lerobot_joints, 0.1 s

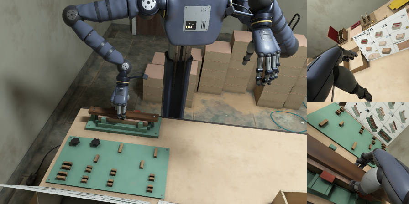R joints 34 86 -93 132 -7 -57 108, 316 -361 78, 2 -1 -100, 96 -28 2, 35, tips 15 23 124, 24 73 125, 6 73 126, -10 43 56, -22 42 51. L joints 78 14 -44 97 40 -115 51, 576 61 463, 0 0 -100, -100 0 0, 96, tips 15 12 123, 21 -106 124, 4 -106 125, -13 -107 122, -28 -104 102. Torso joints 791. Base. Camera 1207 -367 902, -75 13 -65, 14 99 3
{"right_j1.pos": 33.6, "right_j2.pos": 86.3, "right_j3.pos": -93.0, "right_j4.pos": 132.4, "right_j5.pos": -7.3, "right_j6.pos": -56.9, "right_j7.pos": 108.2, "right_grip.pos": 36, "right_thumb_x.pos": 15.3, "right_thumb_y.pos": 23.3, "right_thumb_z.pos": 124.2, "right_index_x.pos": 24.1, "right_index_y.pos": 72.8, "right_index_z.pos": 125.3, "right_middle_x.pos": 6.2, "right_middle_y.pos": 73.1, "right_middle_z.pos": 125.6, "right_ring_x.pos": -10.2, "right_ring_y.pos": 42.9, "right_ring_z.pos": 55.6, "right_little_x.pos": -22.1, "right_little_y.pos": 41.6, "right_little_z.pos": 50.6, "left_j1.pos": 77.7, "left_j2.pos": 13.9, "left_j3.pos": -44.2, "left_j4.pos": 96.8, "left_j5.pos": 40.3, "left_j6.pos": -115.2, "left_j7.pos": 50.8, "left_grip.pos": 100, "left_thumb_x.pos": 15.1, "left_thumb_y.pos": 12.0, "left_thumb_z.pos": 123.1, "left_index_x.pos": 21.1, "left_index_y.pos": -105.7, "left_index_z.pos": 124.2, "left_middle_x.pos": 4.0, "left_middle_y.pos": -106.2, "left_middle_z.pos": 125.3, "left_ring_x.pos": -12.5, "left_ring_y.pos": -106.9, "left_ring_z.pos": 121.5, "left_little_x.pos": -28.1, "left_little_y.pos": -104.4, "left_little_z.pos": 102.2, "t1.pos": 791.3, "forward.pos": 0.0, "left.pos": 0.0, "turn_left.pos": 0.0}

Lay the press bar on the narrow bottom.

{"right_j1.pos": 33.6, "right_j2.pos": 86.2, "right_j3.pos": -93.0, "right_j4.pos": 132.3, "right_j5.pos": -7.4, "right_j6.pos": -56.9, "right_j7.pos": 108.3, "right_grip.pos": 39, "right_thumb_x.pos": 15.3, "right_thumb_y.pos": 21.2, "right_thumb_z.pos": 124.2, "right_index_x.pos": 24.2, "right_index_y.pos": 74.8, "right_index_z.pos": 125.3, "right_middle_x.pos": 6.2, "right_middle_y.pos": 75.2, "right_middle_z.pos": 125.6, "right_ring_x.pos": -10.6, "right_ring_y.pos": 42.4, "right_ring_z.pos": 56.0, "right_little_x.pos": -21.5, "right_little_y.pos": 41.6, "right_little_z.pos": 51.0, "left_j1.pos": 77.7, "left_j2.pos": 13.8, "left_j3.pos": -44.3, "left_j4.pos": 96.8, "left_j5.pos": 40.3, "left_j6.pos": -115.2, "left_j7.pos": 50.8, "left_grip.pos": 100, "left_thumb_x.pos": 15.1, "left_thumb_y.pos": 12.0, "left_thumb_z.pos": 123.1, "left_index_x.pos": 21.1, "left_index_y.pos": -105.7, "left_index_z.pos": 124.2, "left_middle_x.pos": 4.0, "left_middle_y.pos": -106.2, "left_middle_z.pos": 125.3, "left_ring_x.pos": -12.6, "left_ring_y.pos": -106.9, "left_ring_z.pos": 121.5, "left_little_x.pos": -28.2, "left_little_y.pos": -104.4, "left_little_z.pos": 102.2, "t1.pos": 791.2, "forward.pos": 0.1, "left.pos": 0.0, "turn_left.pos": 0.0}
